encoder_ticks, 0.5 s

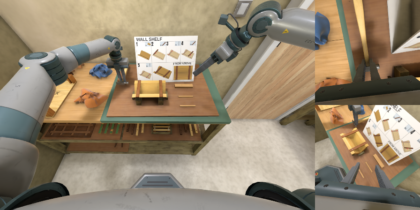R joints 104 56 -92 117 -85 65 11, 609 -205 262, 32 38 -87, 77 -63 1, 60. L joints 85 25 -94 56 -91 82 32, 779 247 49, 0 1 -100, 2 -100 -1, 15. Torso joints 680. Base. Head 0 52. Camera 133 -1 598, 61 0 -79, 0 -100 0
3228,2690,996,3376,1079,2790,2171,60,3014,2331,978,2683,1014,2984,2416,15,680,0,0,2048,2047,2640

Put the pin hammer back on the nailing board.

3228,2691,996,3376,1079,2790,2171,60,3001,2329,977,2680,1009,2970,2420,0,680,0,0,2048,2047,2640
